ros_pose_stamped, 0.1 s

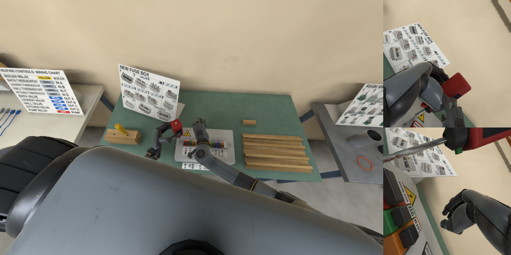R 470 70 956, 75 -7 -66, 57 58 59, 10, tips 17 33 124, 25 60 124, 6 60 125, -13 40 67. L 349 172 1079, 69 -72 1, -72 -69 -1, 36, tips 19 -18 124, 26 -70 124, 6 -70 125, -15 -69 121. Base. Head 17 63. Camera 110 18 1627, 44 13 -89, 29 -96 0
right_pose: {position: {x: 0.4697, y: 0.0699, z: 0.9556}, orientation: {x: 0.430, y: 0.803, z: 0.162, w: 0.380}}
right_gripper: {position: 0.0104}
right_thumb: {thumb_x: 0.0167, thumb_y: 0.0335, thumb_z: 0.1237}
right_index: {index_x: 0.0247, index_y: 0.0605, index_z: 0.1242}
right_middle: {middle_x: 0.0056, middle_y: 0.0603, middle_z: 0.1246}
right_ring: {ring_x: -0.0131, ring_y: 0.0401, ring_z: 0.0666}
left_pose: {position: {x: 0.3486, y: 0.1715, z: 1.0794}, orientation: {x: 0.647, y: -0.279, z: 0.654, w: 0.274}}
left_gripper: {position: 0.0358}
left_thumb: {thumb_x: 0.0187, thumb_y: -0.0179, thumb_z: 0.1236}
left_index: {index_x: 0.0256, index_y: -0.0702, index_z: 0.1243}
left_middle: {middle_x: 0.0056, middle_y: -0.0702, middle_z: 0.1248}
left_ring: {ring_x: -0.0146, ring_y: -0.0695, ring_z: 0.1213}
base: {forward: 0.0000, left: 0.0000, turn_left: 0.000}
head: {pan: 0.298, tilt: 1.098}

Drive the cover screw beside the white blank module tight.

right_pose: {position: {x: 0.4703, y: 0.0701, z: 0.9552}, orientation: {x: 0.430, y: 0.803, z: 0.161, w: 0.379}}
right_gripper: {position: 0.0105}
right_thumb: {thumb_x: 0.0167, thumb_y: 0.0333, thumb_z: 0.1238}
right_index: {index_x: 0.0243, index_y: 0.0605, index_z: 0.1242}
right_ring: {ring_x: -0.0132, ring_y: 0.0403, ring_z: 0.0659}
left_pose: {position: {x: 0.3475, y: 0.1715, z: 1.0745}, orientation: {x: 0.651, y: -0.279, z: 0.649, w: 0.278}}
left_gripper: {position: 0.0207}
left_thumb: {thumb_x: 0.0214, thumb_y: -0.0580, thumb_z: 0.1095}
left_index: {index_x: 0.0246, index_y: -0.0484, index_z: 0.1175}
left_middle: {middle_x: 0.0056, middle_y: -0.0584, middle_z: 0.1209}
left_ring: {ring_x: -0.0146, ring_y: -0.0639, ring_z: 0.1200}
